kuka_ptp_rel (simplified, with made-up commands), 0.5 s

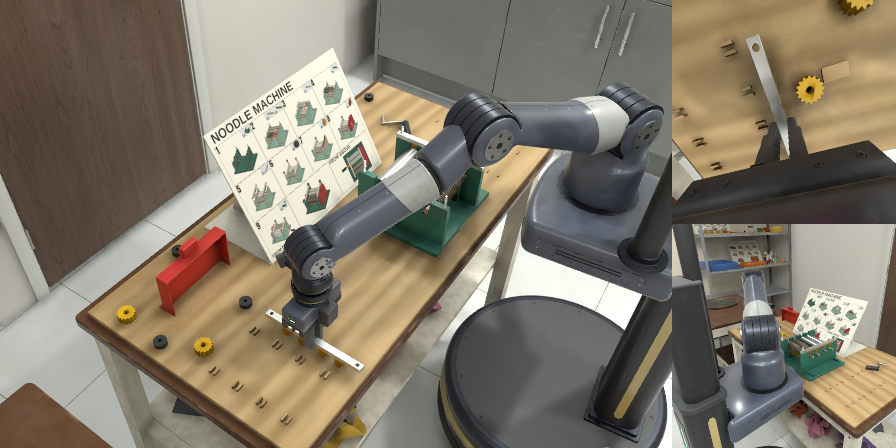R joints -58 80 29 0 72 64, 413 562 795, 0 0 -100, -11 -99 0, 14. Torso joints 505. Base. Camera 16 1198 1791, 35 -63 -69, -87 -49 1

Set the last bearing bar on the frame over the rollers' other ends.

PTP_REL {A1 -0.01, A2 -2.19, A3 0.56, A4 0.00, A5 1.63, A6 0.00}
GRIP(0.5)
